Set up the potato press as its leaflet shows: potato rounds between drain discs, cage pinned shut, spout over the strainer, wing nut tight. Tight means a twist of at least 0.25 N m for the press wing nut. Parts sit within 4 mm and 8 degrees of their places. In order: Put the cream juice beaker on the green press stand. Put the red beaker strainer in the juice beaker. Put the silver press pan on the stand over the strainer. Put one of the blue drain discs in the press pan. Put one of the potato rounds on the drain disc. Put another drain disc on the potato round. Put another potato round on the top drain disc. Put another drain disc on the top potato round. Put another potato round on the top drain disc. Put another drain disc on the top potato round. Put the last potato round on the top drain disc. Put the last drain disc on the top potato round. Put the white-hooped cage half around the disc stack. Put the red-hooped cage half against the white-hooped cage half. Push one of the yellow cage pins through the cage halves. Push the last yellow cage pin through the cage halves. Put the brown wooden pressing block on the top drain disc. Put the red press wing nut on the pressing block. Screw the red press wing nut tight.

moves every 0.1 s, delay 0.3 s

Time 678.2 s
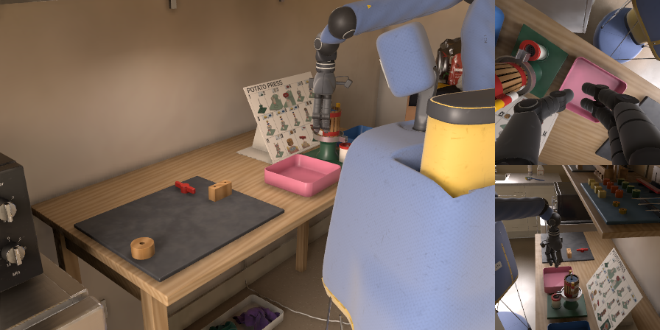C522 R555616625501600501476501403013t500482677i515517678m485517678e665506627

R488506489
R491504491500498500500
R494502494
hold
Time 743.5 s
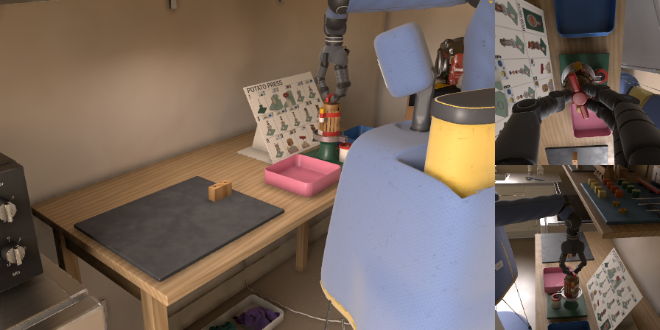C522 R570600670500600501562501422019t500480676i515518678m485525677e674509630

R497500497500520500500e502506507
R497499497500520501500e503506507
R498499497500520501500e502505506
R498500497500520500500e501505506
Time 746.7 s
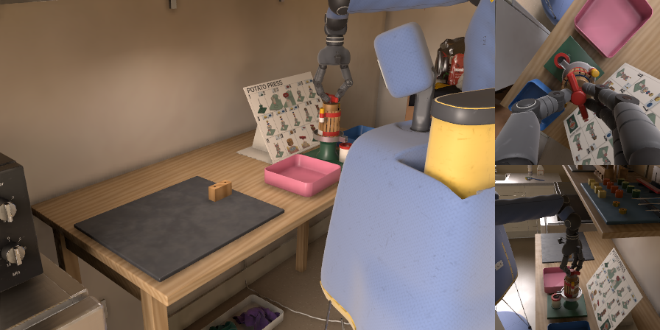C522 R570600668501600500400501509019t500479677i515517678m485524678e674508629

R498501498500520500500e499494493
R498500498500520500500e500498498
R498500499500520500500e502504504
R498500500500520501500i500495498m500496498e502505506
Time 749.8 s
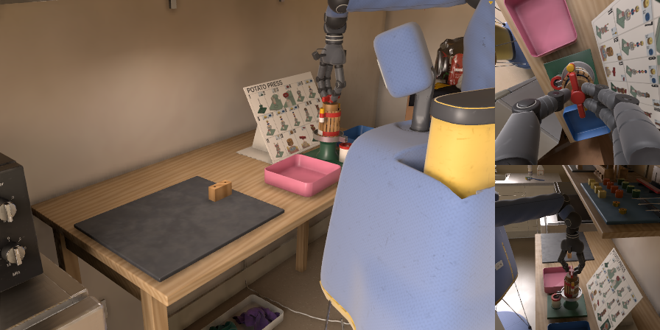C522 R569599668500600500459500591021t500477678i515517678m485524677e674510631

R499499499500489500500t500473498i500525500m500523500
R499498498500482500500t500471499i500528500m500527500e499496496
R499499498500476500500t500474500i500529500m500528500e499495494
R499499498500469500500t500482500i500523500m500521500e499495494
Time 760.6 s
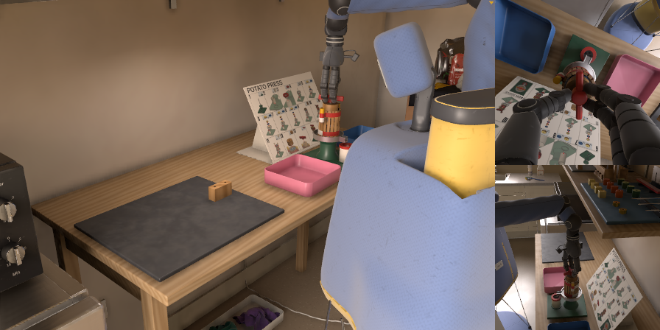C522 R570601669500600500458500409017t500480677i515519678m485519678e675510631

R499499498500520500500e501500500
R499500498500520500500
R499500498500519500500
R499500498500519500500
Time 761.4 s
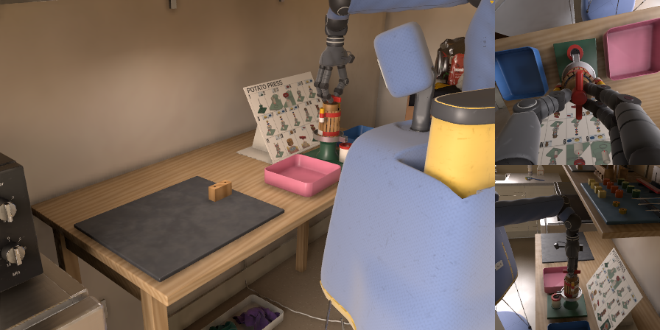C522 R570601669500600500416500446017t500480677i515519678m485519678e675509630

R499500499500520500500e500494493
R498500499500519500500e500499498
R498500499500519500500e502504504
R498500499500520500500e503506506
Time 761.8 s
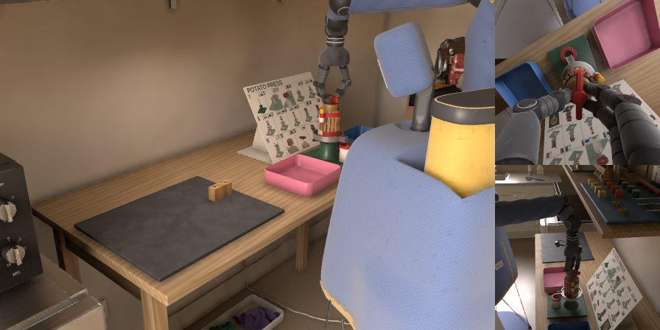C522 R571601669500600500404500473017t500480677i515519678m485519678e675509630

R498500499501520500500e503506506
R498500499501519500500e503506506
R498499499500519500500e503505506
R498500499500520500500t500511496i500496499e502505506
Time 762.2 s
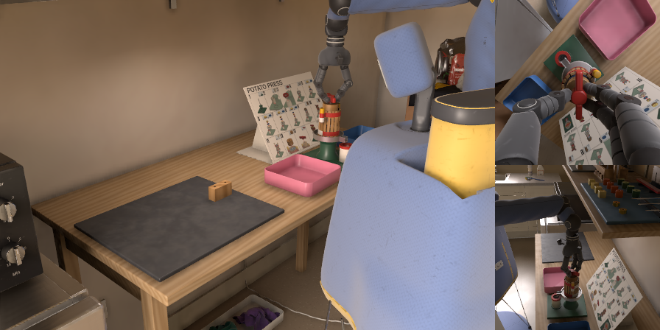C522 R570601669500600500400500501017t500479677i515519678m485518678e674509629

R498500499500520500500e501499499
R498500499500520501500e500494492
R498500498500520501500e501496495
R498500499501519500500
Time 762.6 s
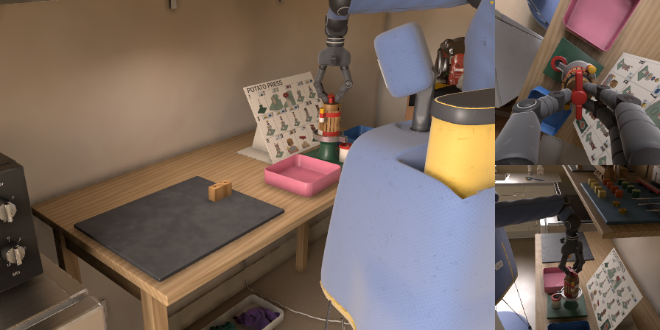C522 R570601669500600500404500528017t500479677i515519678m485518678e675510631

R498500499501519500500
R498500498500520500500
R498500498500520501500
R498500499500520500500
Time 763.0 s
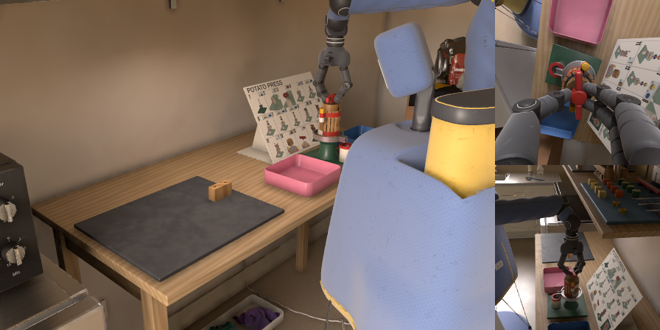C522 R570601668500600500416500554017t500479677i515519678m485518678e674508628

R498500499500519500500e501504504
R498500499500519500500e501503503
R498499498500520500500
R499500499500520500500
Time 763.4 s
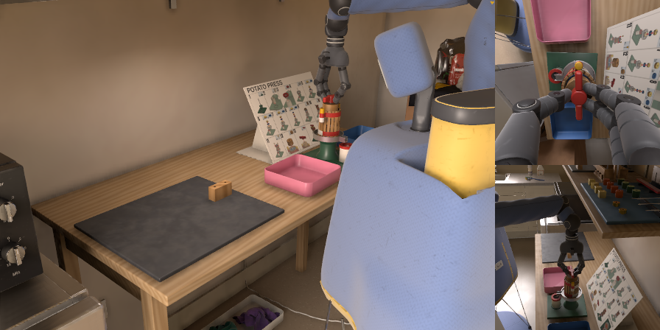C522 R570601668500600500434500575017t500479677i515519678m485518678e675510631

R499500499501519500500
R499500499501515500500e502501501
R499500500500510500500e501498497
R499500500500506500500e501499498
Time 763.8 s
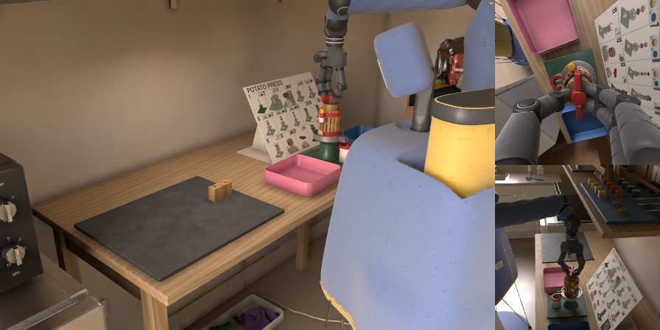C522 R570601668500600500458500591017t500480677i515518678m485519678e675511632

Re501501501
hold
hold
hold
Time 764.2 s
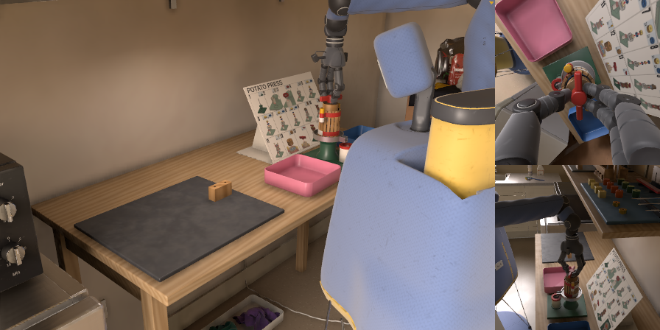C522 R570601668500600500471500596017t500480677i515518678m485519678e675510631

Rt500506498i500498500m500497499
Rt500499500i500499500m500499500
R498500500t500498500i500502500m500502500
Rt500497500i500503500m500503500
Rt500497500i500505500m500505500
Rt500493499i500508500m500508500
Rt500484499i500516500m500515500
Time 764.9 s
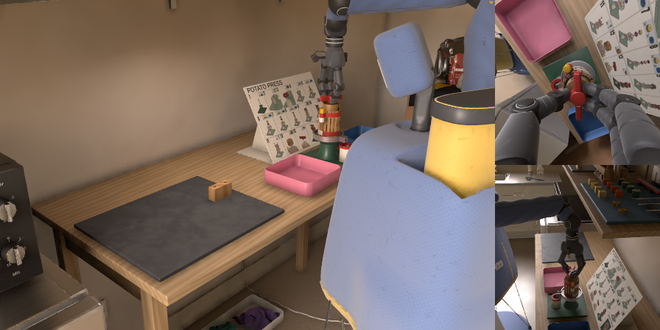C522 R570601668500600500471500596020t500477677i515519678m485520678e674510631

Rt500478499i500522500m500522500
Rt500475500i500527500m500526500
Rt500475500i500528500m500528500
Rt500481500i500521500m500521500
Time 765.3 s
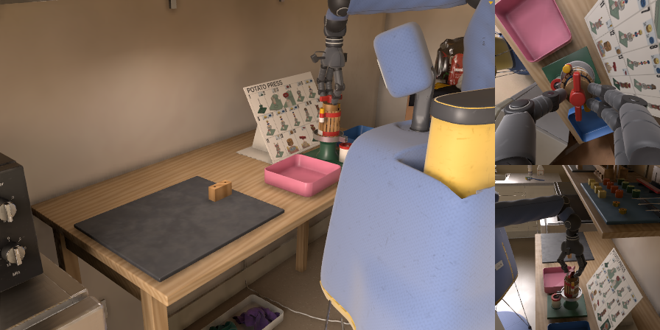C522 R570601668500600500471500596042t500466677i515530678m485531678e674510631

Rt500488500
hold
hold
Ri500501500
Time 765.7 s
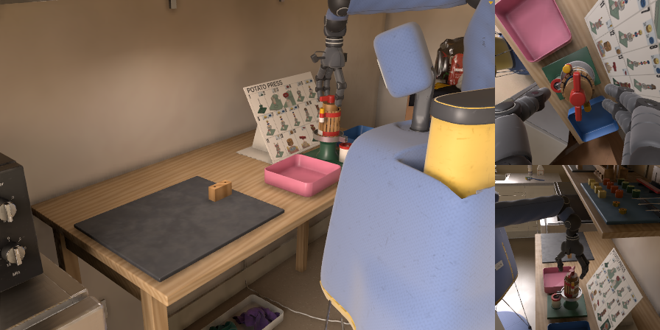C522 R570601668500600501471500596100t500438677i515560678m485560678e674510631

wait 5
R499498498
hold
R500498498500497500500
R500498498500492500500
R500498498500485500500
R499498498500479500500e501497496
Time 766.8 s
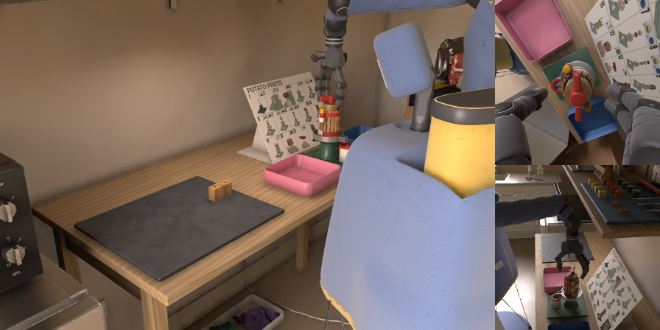C522 R569601668500600501471500596106t500435677i515563678m485563678e674510631

R499499498500472500500e500495494
R500499498500465500500e500495493
R500499499500460500500e499495493
R500498499500456500500e499494493
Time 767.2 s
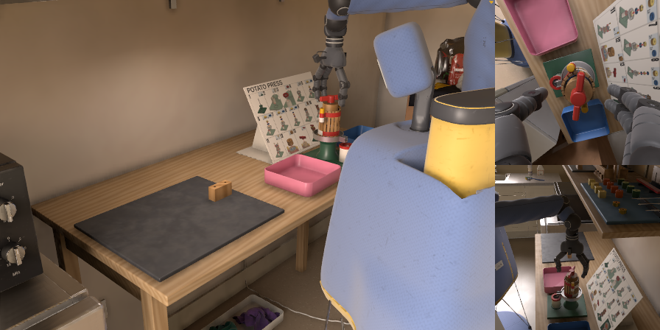C522 R570601668500600500452500588106t500435677i515563678m485563678e674509630

R499498499500454500500e498493492
R499498498501453500500e498493491
R500499498501453500500e497493490
R500498499500452500500e497492490
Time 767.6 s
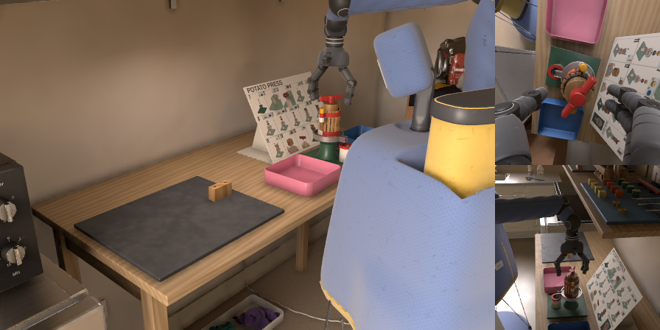C522 R570601668500600500413500549106t500435677i515563678m485563678e674506626

R500498499500452499500e496492490
R499499499501452500500e496492490
R500499499501453500500e500499498
R500498499500454500500e501503504
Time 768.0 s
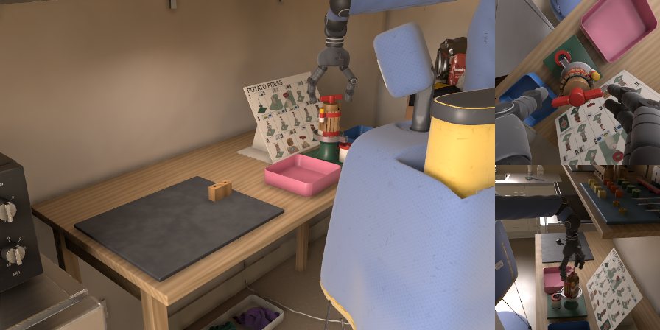C522 R570601668500600500402500482106t500435677i515563678m485563678e673502621

R500499499500454499500
R499499499500454499500e500502503
R499499498501454500500e501504505
R500500499500454500500
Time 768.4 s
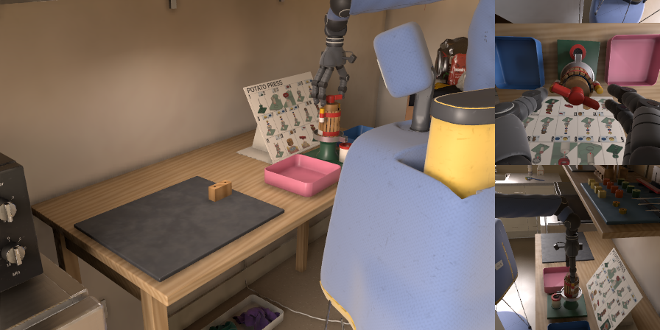C522 R570601668500600500435500424106t500435677i515563678m485563678e672501619

R500499499500453500500e499499499
R499498498500454500500e500502504
R499499498500454500500e500501501
R499499498501455500500e498498497
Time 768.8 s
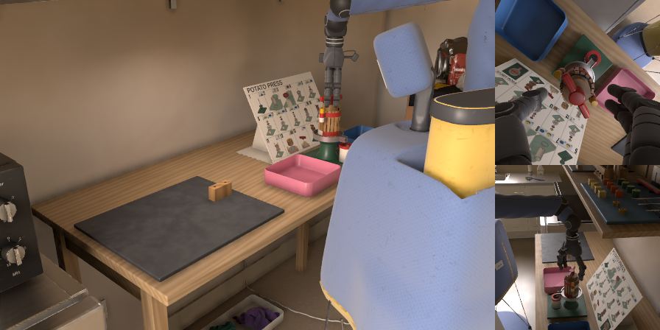C522 R570601668500600500497500400106t500435677i515563678m485563678e672501619

R500498498501455499500e500502503
R500497498500454499500
R500499499500453500500e500501501
R499499499500453500500e502503504
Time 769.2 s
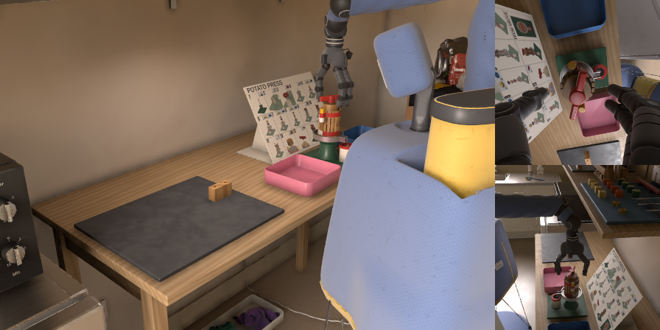C522 R570601668500600500559500419106t500435677i515563678m485563678e672500618

R499499498500454500500e501502503
R499499499500455500500e498498497
R500498498501455500500e501502502
R500498498501455500500e502503504
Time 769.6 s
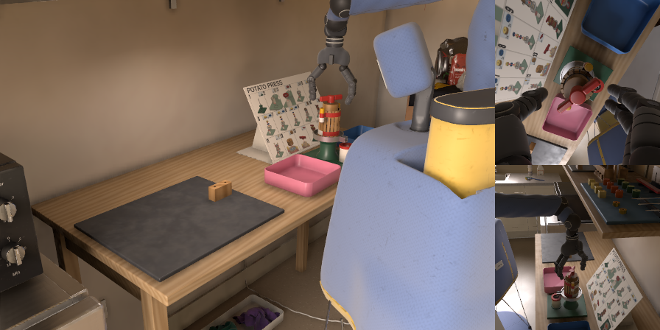C522 R570601668500600501597500474106t500435677i515563678m485563678e672501619

R500499499500455500500e501503505
R500499499500455499500e500504506
R499499498500455499500e500502503
R499499499500457500500e502505507
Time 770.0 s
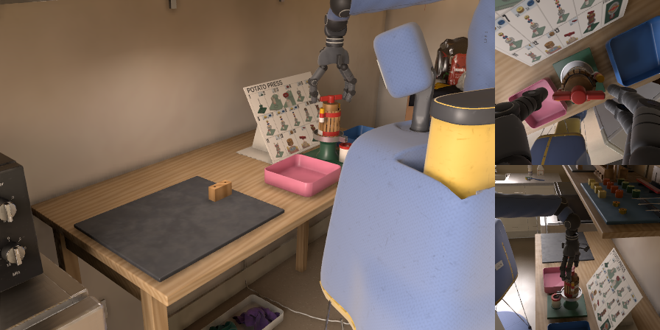C522 R570601668500600501592500539106t500435677i515563678m485563678e672501619

R499498498500462500500e505513518
R500498499500469500500e505514519
R500499499500476500500e502506509
R499498498500483499500e499500500
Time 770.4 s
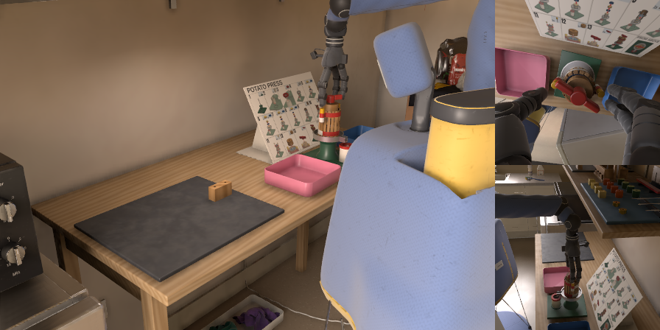C522 R570601668500600501551500586106t500435677i515563678m485563678e672501620

R499498497500488499500e498499499
R499499498500494500500
hold
hold
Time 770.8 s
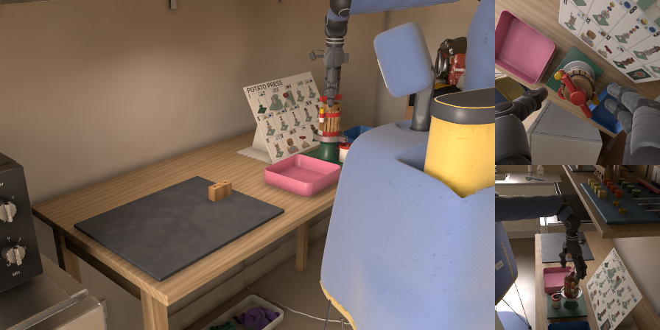C522 R570601668500600500516500599106t500435677i515563678m485563678e673504624

hold
hold
Rt500507500i500495500m500495500
Rt500513500i500489500m500489500
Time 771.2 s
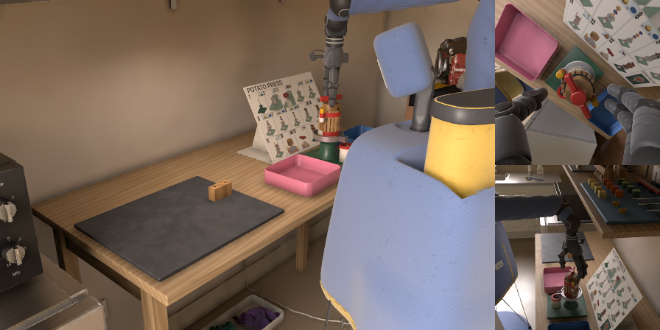C522 R570601668500600500511500599106t500435677i515563678m485563678e673504624

Ri500489500m500489500
Ri500488500m500488500
Rt500504500i500488500m500488500
Rt500503500i500488500m500488500
Rt500508500i500488500m500488500
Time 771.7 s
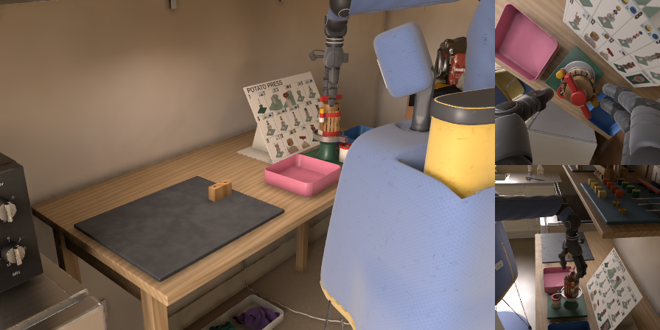C522 R570601668500600500511500599085t500447677i515553678m485553678e673504624

Rt500511500i500488500m500488500
Rt500512500i500488500m500488500
Rt500512500i500487500m500487500
Rt500512500i500487500m500487500
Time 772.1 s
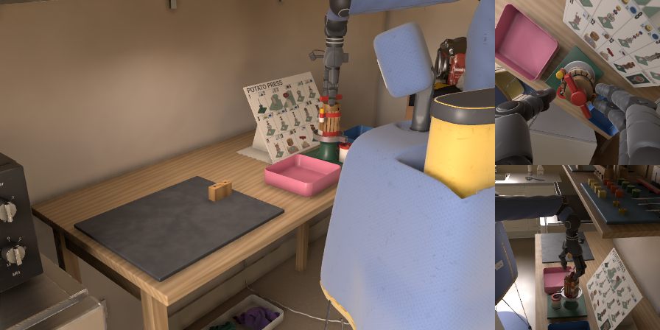C522 R570601668500600500511500599065t500452677i515540678m485540678e673504624

Rt500512500i500487500m500487500
Rt500513500i500494500m500500499
Rt500513500i500494500m500501499
Rt500500499i500499499m500496498
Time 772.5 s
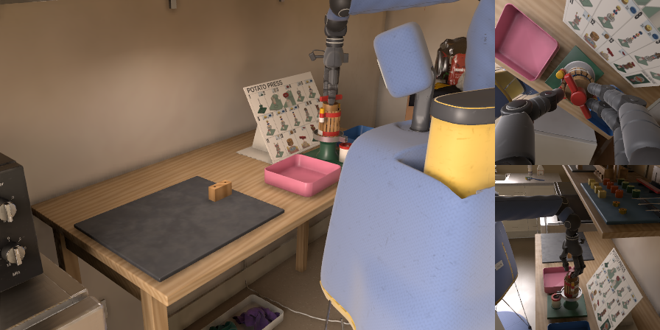C522 R570601668500600500511500599037t500467677i515525678m485527679e673504624

Rt500503498i500494498m500489498
Rt500504497i500493497m500487498
Ri500493498
Rt500505498i500493498m500490498
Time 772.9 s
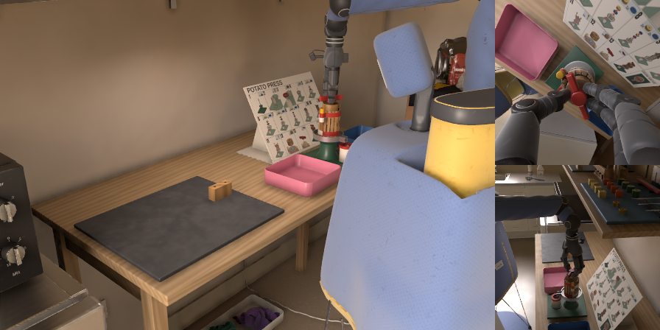C522 R570601668500600500511500599024t500476677i515519678m485525678e673504623

Rt500506498
Rm500490497
hold
Rt500506498
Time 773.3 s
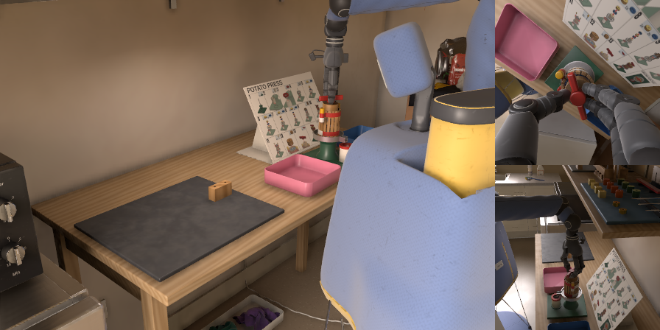C522 R570601668500600500511500599019t500477675i515517677m485521679e673504624

hold
hold
R500498498500504500500
R499498498500509500500
R499498497500514500500
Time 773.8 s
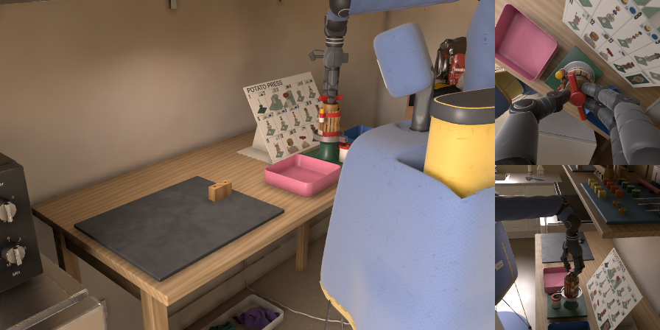C522 R570601668500600500510500599019t500478675i515517677m485521679e673504623

R499498497500518500500
R499498497500520500500
R499498497500521500500
R499498498500521500500
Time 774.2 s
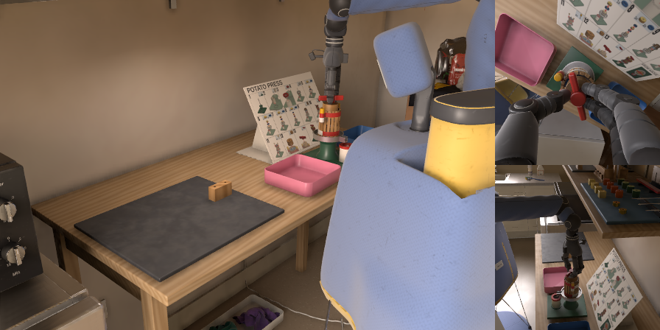C522 R569601668500600501525499597019t500478675i515517677m485521678e673505624

R499498498500521500500e499503504
R499498497500521500500
R499498497500521500500
R499498498500521500500i500493498
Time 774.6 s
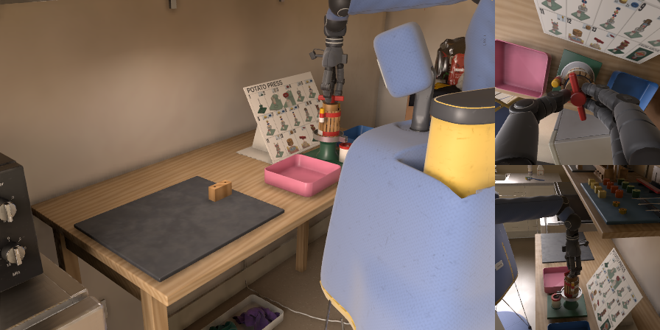C522 R569601669500600501552499586018t500478675i515517678m485521678e674506627

R499499498500521500500
R499499497500522500500
R499499497500521500500
R498498497500521500500
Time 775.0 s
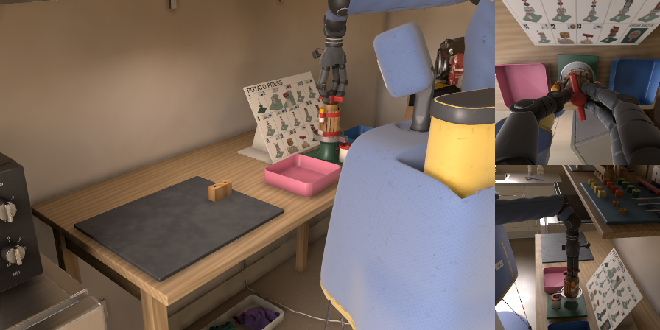C522 R569601669500600501575499567018t500478675i515517678m485521678e674507628

R498498498500521500500e500504505
R498498498500521500500e500503504
R498498498500521500500e499498498
R498498498500521500500e499494493
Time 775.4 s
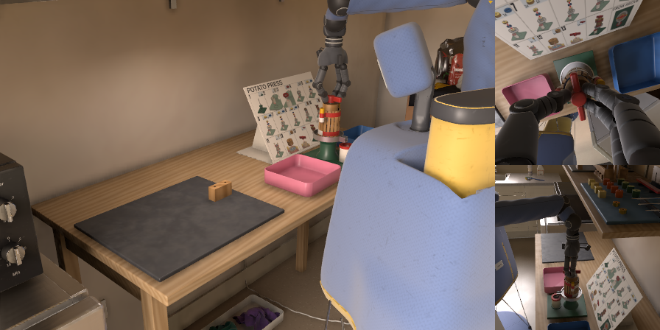C522 R569601669500600501591499541018t500479675i515517678m485520678e674509630

R499498497500521500500e499496495
R498498498500521501500e501502502
R498498499500521501500
R498498498500521500500t500504499
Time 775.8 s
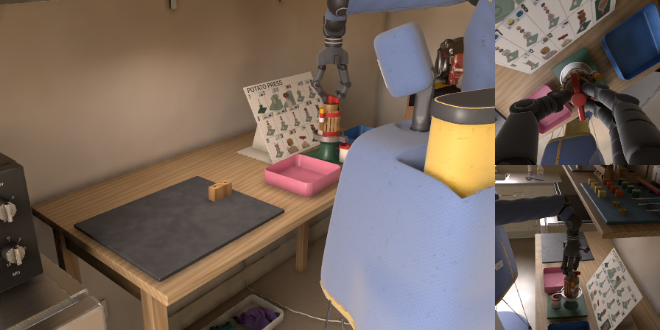C522 R569601669501600501599499513018t500479675i515517678m485520678e673508629

R498498498500521500500
R498498498500521500500
R498498498500521501500e501503504
R497498498500521500500i500493497e499495494
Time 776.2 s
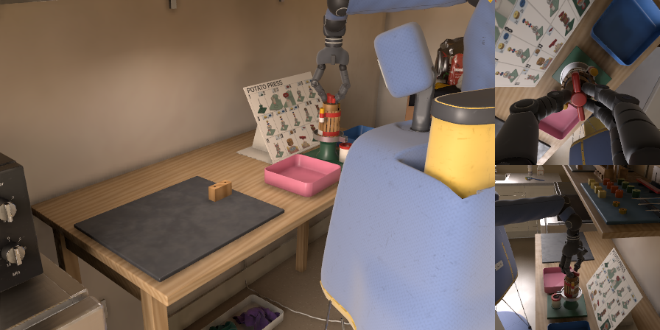C522 R569601669501600501599499483018t500479675i515517678m485520678e673508630

R497498498500521500500e498493492
R497498498500521500500e500499498
R498499499500521501500i500492497e503504505
R498499499500521501500i500491497
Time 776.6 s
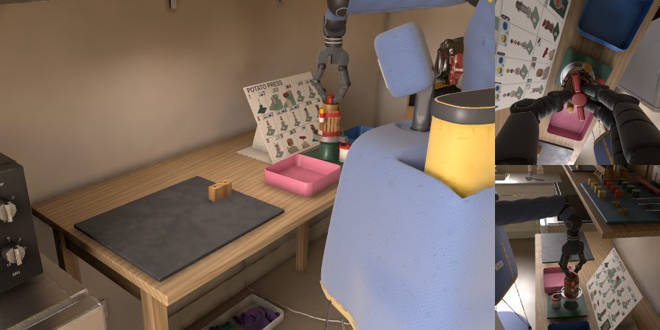C522 R569601669501600500589499455017t500479675i515517678m485520678e673508630

R498498499500521500500
R498498499500521500500
R497498498500520500500
R498498499501521500500e501501500
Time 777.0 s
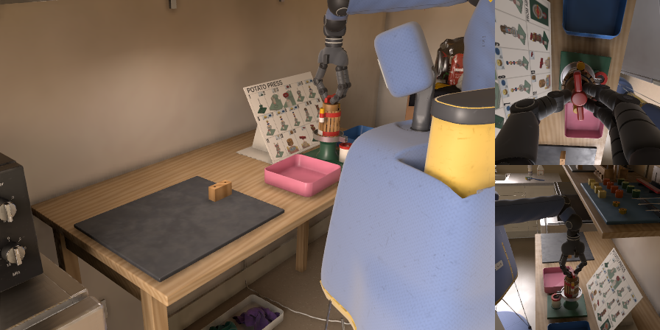C522 R569601669500600500572500431017t500479675i515518678m485520678e673508629

R498498499501521500500e498493491
R497497499500521500500e499494493
R497497499500521501500e501500500
R498498500500521501500
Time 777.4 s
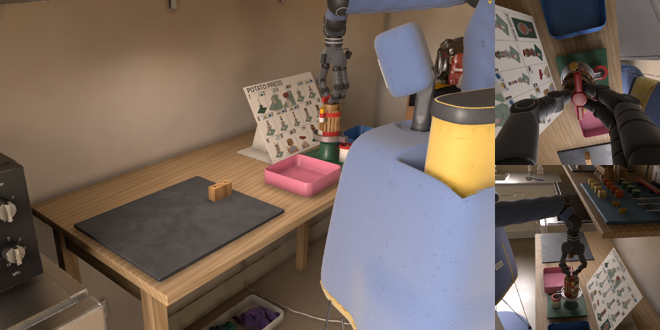C522 R570601669501600500549500413017t500479675i515518678m485519678e673509631

R498498500500521500500i500492497
R498498500500521500500i500491496
R498497499501521500500
R498497499501521500500
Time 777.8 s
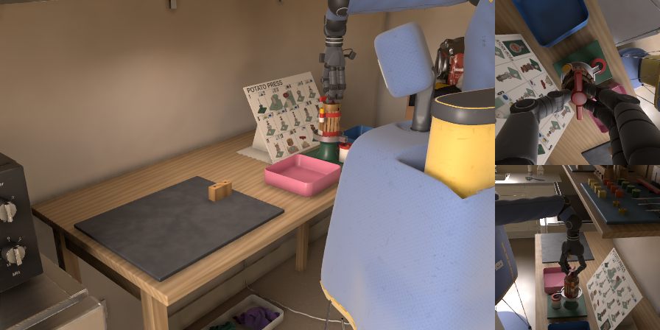C522 R570601669500600500521500402018t500479675i515518678m485519678e673508629

R498497500500521500500e500498497
R498497500500521501500i500491497e500492490
R498497499500521501500e501495494
R499498500501521500500
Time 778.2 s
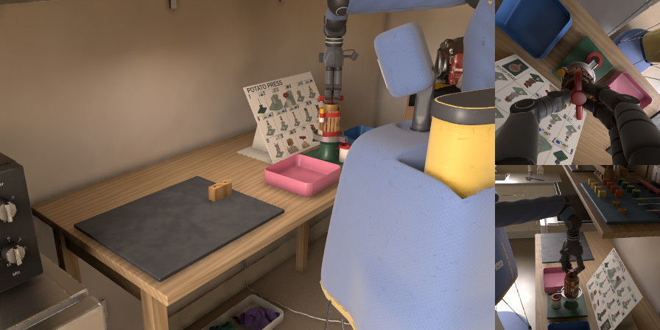C522 R570601669501600500492500400018t500479676i515518678m485519678e674510631

R499498500500521500500m500494498
R499498500500521500500
R499498500500521500500
R499498500501521500500
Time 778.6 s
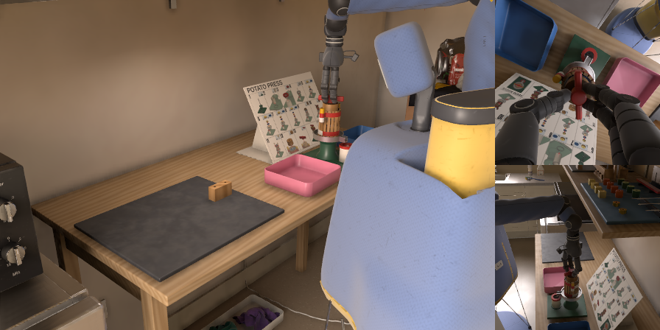C522 R570601669501600500463500407018t500478676i515518678m485518678e673508629

R499498500501521500500e502503502
R499498500500521500500e500495493
R499498500500521500500e499493491
R499498500500521500500e501498497
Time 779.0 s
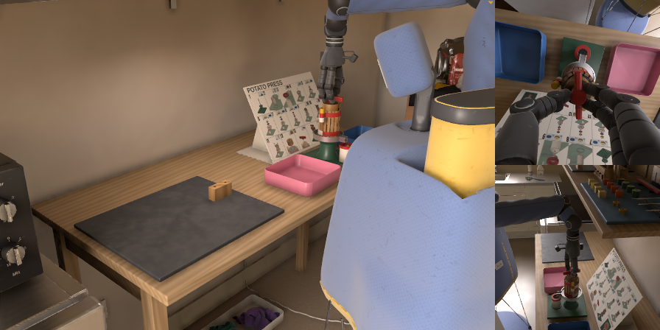C522 R570601669500600500438500422018t500478676i515518678m485518678e674510631

R500498500501521500500e503503503
R500498501501522500500e503505506
R499498500500521500500m500495498e502505506
R499498500500521501500e502505506
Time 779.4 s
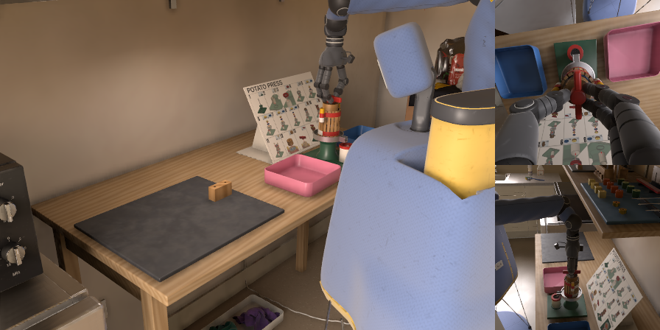C522 R570601669500600499417500444018t500478676i515517678m485517678e674508629

R499498500500521500500e502505505
R499498500501521500500t500506498e502505505
R499498500501521500500e500499498
R500498500500521500500e500493492
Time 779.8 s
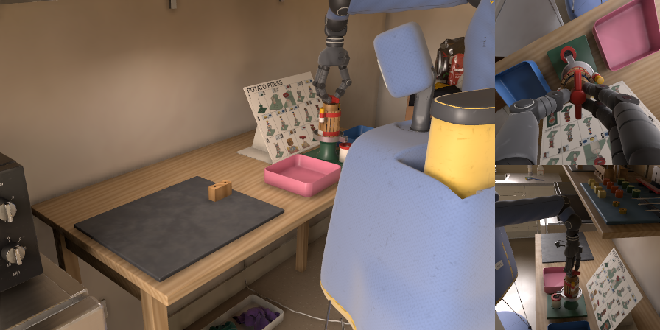C522 R570601669500600500404500470018t500477676i515517678m485517678e675509630

R500498499500521500500e500496495
R500498499500521500500e502501501
R500498499501521500500e504505504
R500498499501522500500e503505505
